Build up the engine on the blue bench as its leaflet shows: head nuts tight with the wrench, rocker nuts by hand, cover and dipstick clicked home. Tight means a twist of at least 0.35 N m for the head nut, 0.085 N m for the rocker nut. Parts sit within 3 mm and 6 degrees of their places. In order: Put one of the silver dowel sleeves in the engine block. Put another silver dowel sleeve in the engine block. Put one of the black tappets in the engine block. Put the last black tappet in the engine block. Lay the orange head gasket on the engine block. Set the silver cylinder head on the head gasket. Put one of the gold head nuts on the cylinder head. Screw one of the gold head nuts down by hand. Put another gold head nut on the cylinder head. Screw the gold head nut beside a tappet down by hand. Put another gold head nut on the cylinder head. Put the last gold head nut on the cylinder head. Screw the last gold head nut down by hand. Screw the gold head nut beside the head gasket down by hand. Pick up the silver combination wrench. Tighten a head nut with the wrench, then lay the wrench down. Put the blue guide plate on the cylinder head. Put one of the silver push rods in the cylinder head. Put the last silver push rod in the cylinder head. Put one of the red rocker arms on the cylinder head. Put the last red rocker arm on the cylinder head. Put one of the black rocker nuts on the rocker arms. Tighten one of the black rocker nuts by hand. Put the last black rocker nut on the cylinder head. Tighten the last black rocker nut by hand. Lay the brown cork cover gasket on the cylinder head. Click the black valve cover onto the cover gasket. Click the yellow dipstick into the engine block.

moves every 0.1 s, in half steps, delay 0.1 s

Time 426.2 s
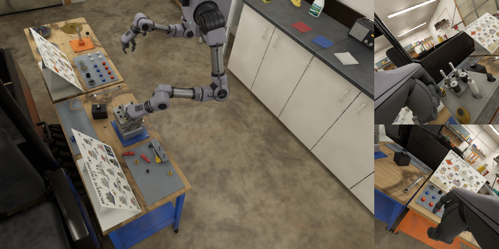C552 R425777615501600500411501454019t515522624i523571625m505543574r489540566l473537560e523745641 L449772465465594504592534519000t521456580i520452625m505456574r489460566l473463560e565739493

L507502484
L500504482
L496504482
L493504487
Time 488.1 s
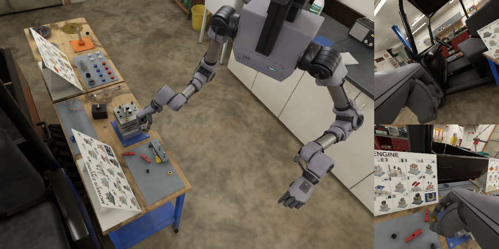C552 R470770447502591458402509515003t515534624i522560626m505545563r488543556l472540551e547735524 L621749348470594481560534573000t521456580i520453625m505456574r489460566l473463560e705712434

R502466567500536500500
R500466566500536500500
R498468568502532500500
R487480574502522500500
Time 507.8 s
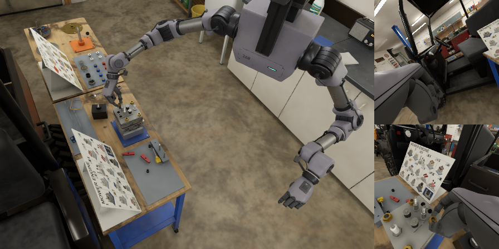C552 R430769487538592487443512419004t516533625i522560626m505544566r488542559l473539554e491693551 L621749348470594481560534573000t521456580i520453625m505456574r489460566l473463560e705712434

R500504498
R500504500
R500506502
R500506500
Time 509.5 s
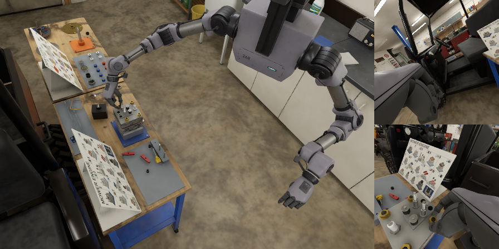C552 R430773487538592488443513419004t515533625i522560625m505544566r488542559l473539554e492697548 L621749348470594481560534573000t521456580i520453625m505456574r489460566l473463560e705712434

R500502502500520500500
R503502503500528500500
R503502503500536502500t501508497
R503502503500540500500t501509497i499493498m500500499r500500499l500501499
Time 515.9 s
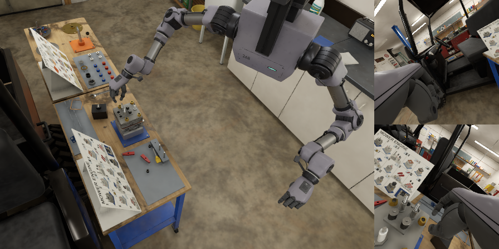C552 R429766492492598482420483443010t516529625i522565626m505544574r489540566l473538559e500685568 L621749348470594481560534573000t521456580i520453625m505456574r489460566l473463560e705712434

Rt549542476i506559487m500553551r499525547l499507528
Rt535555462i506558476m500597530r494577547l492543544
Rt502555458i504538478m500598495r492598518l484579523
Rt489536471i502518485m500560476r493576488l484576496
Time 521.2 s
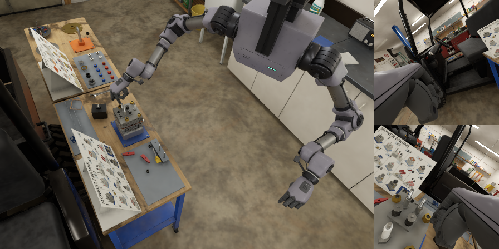C552 R430771490492598482420483443000t521544580i520544623m505544574r489540566l473538559e504694566 L621749348470594481560534573000t521456580i520453625m505456574r489460566l473463560e705712434

R506502470
R503510477i500502501
R501514487
R501516496
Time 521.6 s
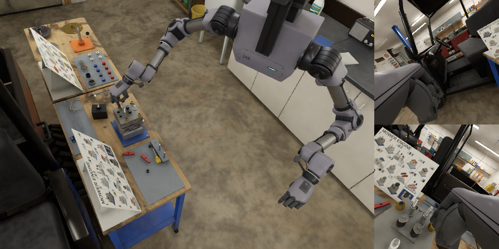C552 R431771484492598482420483443000t521544580i520546624m505544574r489540566l473538559e506699563 L621749348470594481560534573000t521456580i520453625m505456574r489460566l473463560e705712434

R499510506
R496504509
R490500510
R488502511
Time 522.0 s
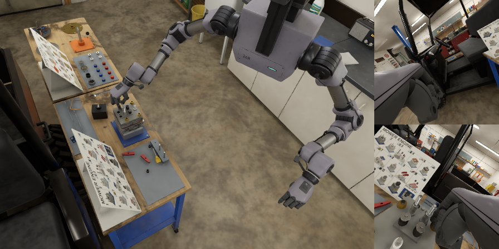C552 R431773484492598481420483443000t521544580i520548625m505544574r489540566l473538559e507701562 L621749348470594481560534573000t521456580i520453625m505456574r489460566l473463560e705712434

R488502513
R489500515i500498499
R492500518i500497499
R496502517
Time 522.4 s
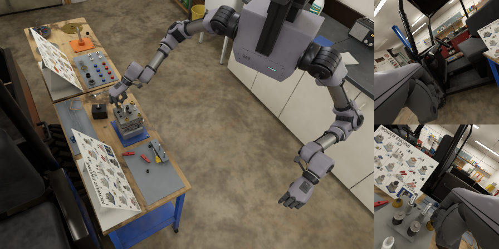C552 R429773486492598481420483443000t521544580i521550625m505544574r489540566l473538559e506700562 L621749347470594481560534573000t521456580i520453625m505456574r489460566l473463560e705712434

R500502518
R506502517i500495498
R510502516
R513502514
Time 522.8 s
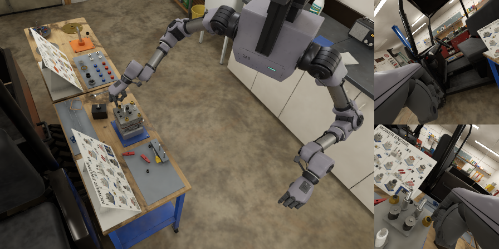C552 R428773489492598482420483443000t521544580i521550626m505544574r489540566l473538559e506698564 L620749348470594481560534573000t521456580i520453625m505456574r489460566l473463560e705712434

R512496510i500496499
R507490505
R501486496
R503486487i500503501
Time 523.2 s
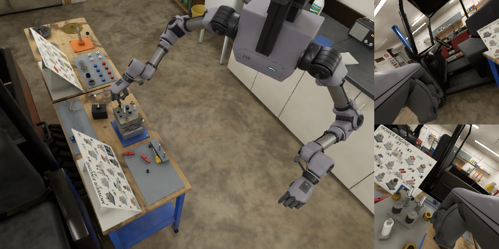C552 R430772491492598482420483443000t521544580i520544623m505544574r489540566l473538559e505695566 L621749348470594481560534573000t521456580i520453625m505456574r489460566l473463560e705712434

R505490476
R505496468
R505502468
R503508477
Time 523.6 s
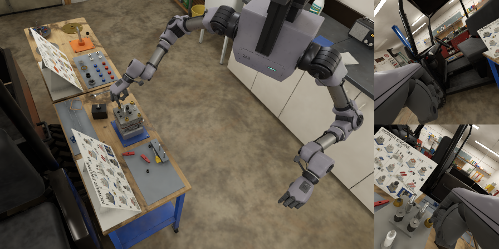C552 R430770487492598482420483443000t521544580i520547624m505544574r489540566l473538559e505696565 L621749348470594481560534573000t521456580i520453625m505456574r489460566l473463560e705712434

R501514487
R499516496
R499512504
R496504509
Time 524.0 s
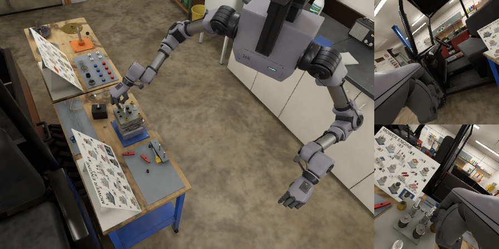C552 R431773484492598482420483443000t521544580i520547624m505544574r489540566l473538559e507702562 L621749348470594481560534573000t521456580i520453625m505456574r489460566l473463560e705712434

R492500510i500498499
R488500511i500498499
R488500511i500498499
R489500515i500496499
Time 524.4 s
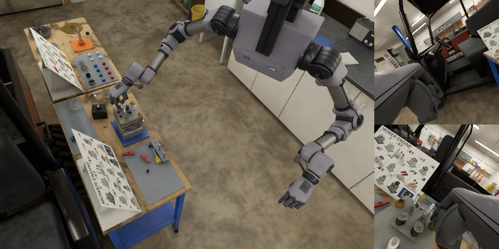C552 R430773485492598481420483443000t521544580i521549625m505544574r489540566l473538559e507701562 L621749347470594481560534573000t521456580i520453625m505456574r489460566l473463560e705712434

R493500516i500496499
R497502517
R501502516
R505502515i500495498
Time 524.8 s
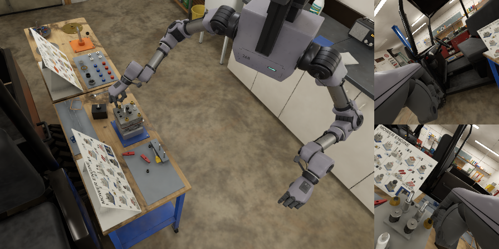C552 R428773487492598482420483443000t521544580i521550625m505544574r489540566l473538559e506699563 L620749348470594481560534573000t521456580i520453625m505456574r489460566l473463560e705712434

R509500514i500494498
R513500514500500500500
R511502512i500494498
R508502509i499493497
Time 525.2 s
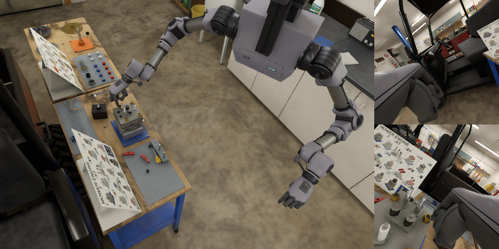C552 R429773490492598482420483443000t521544580i521550626m505544574r489540566l473538559e506697565 L620749348470594481560534573000t521456580i520453625m505456574r489460566l473463560e705712434

R504500507i500496498
R499500506i500501500
R497500505i500504502
hold
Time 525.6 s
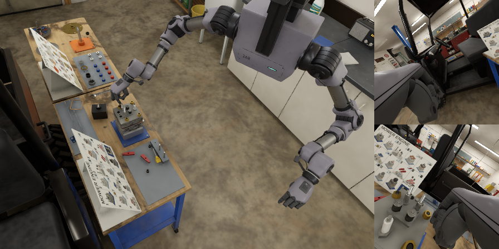C552 R430773492492598482420483443000t521544580i520543623m505544574r489540566l473538559e506695566 L621749348470594481560534573000t521456580i520453625m505456574r489460566l473463560e705712434

hold
hold
R502496498
R503490493
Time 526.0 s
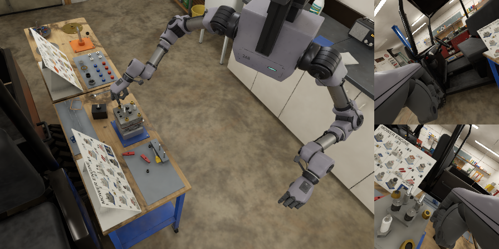C552 R429773492492598482420483443000t521544580i520547625m505544574r489540566l473538559e505695566 L621749348470594481560534573000t521456580i520453625m505456574r489460566l473463560e705712434

R503486487
R503486483
R504488472
R508492461
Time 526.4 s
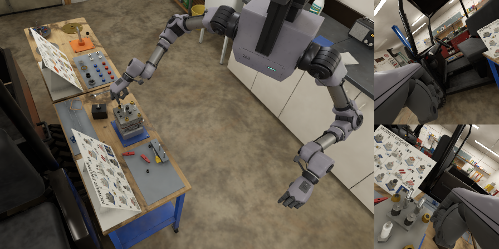C552 R430771490492598482420483443000t521544580i520547625m505544574r489540566l473538559e505694566 L620749348470594481560534573000t521456580i520453625m505456574r489460566l473463560e705712434

R507502468
R504510479
R499514488
R499516496
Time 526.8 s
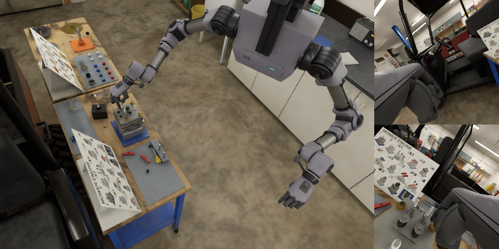C552 R431771484492598482420483443000t521544580i520547625m505544574r489540566l473538559e506699563 L621749348470594481560534573000t521456580i520453625m505456574r489460566l473463560e705712434

R497510507
R496504509
R492500510
R488500511
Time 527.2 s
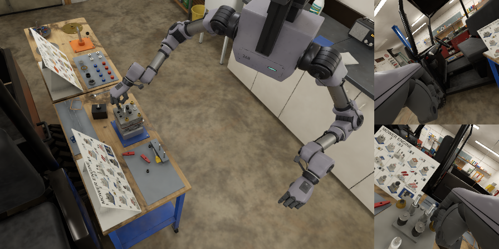C552 R430773484492598481420483443000t521544580i521549625m505544574r489540566l473538559e507701562 L621749348470594481560534573000t521456580i520453625m505456574r489460566l473463560e705712434

R488500513
R489500515i500497499
R493502516i500496499
R497502517i500495498
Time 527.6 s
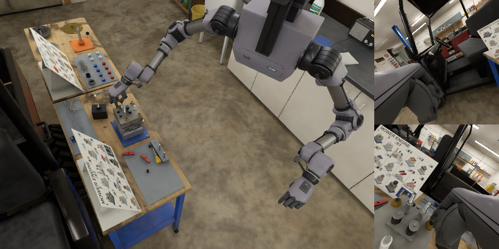C552 R428773486492598481420483443000t521544580i521550626m505544574r489540566l473538559e506700562 L621749348470594481560534573000t521456580i520453625m505456574r489460566l473463560e705712434

R502502518
R504502518
R507502515
R511500512
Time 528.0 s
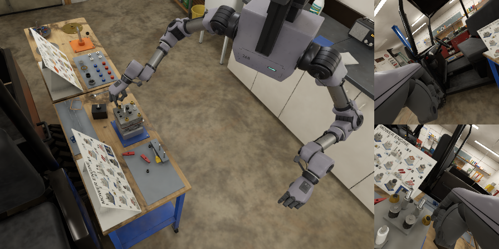C552 R428773489492598482420483443000t521544580i521550626m505544574r489540566l473538559e506698564 L620749348470594481560534573000t521456580i520453625m505456574r489460566l473463560e705712434

R510496510i499494498
R508490507i499493498
R505486497i499493497
R503486487i500499500
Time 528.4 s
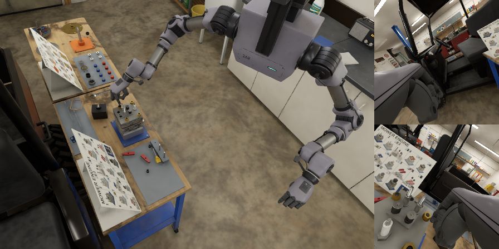C552 R430772491492598482420483443000t521544580i520545624m505544574r489540566l473538559e505695566 L621749348470594481560534573000t521456580i520453625m505456574r489460566l473463560e705712434

R505488476
R507494468
R505502468i500502501
R503510475
